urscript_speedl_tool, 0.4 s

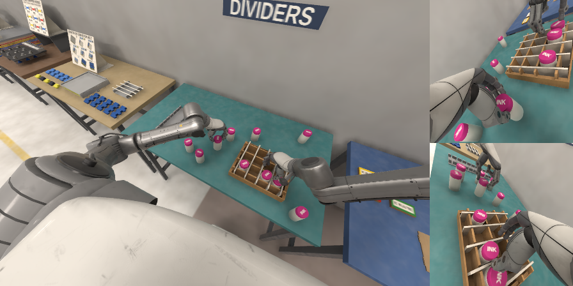R 256 607 290, -2 100 0, -26 -1 97, 56, tips 13 14 134, 26 87 136, 6 87 135, -12 46 65. L 15 613 480, 1 100 0, -92 1 -39, 39, tips 14 -24 134, 26 -78 135, 6 -79 135, -10 -43 67. Base. Camera 733, 0 81 59, 100 0 0

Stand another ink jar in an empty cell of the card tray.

speedl(in_tool([-0.176, 0.086, -0.030, 0.00, 0.00, 0.20]), a=5) # right
rq_move(117) # right
set_thumb([0.000, 0.000, 0.000]) # right
set_index([0.000, 0.000, 0.000]) # right
set_middle([0.000, 0.000, 0.000]) # right
set_ring([0.003, -0.006, 0.010]) # right
speedl(in_tool([0.137, -0.069, -0.127, 0.00, 0.00, 0.00]), a=5) # left
rq_move(197) # left
set_thumb([0.000, 0.000, 0.000]) # left
set_index([0.000, 0.000, 0.000]) # left
set_middle([0.000, 0.000, 0.000]) # left
set_ring([0.000, -0.003, -0.009]) # left
set_base([0.000, 0.000, 0.000])
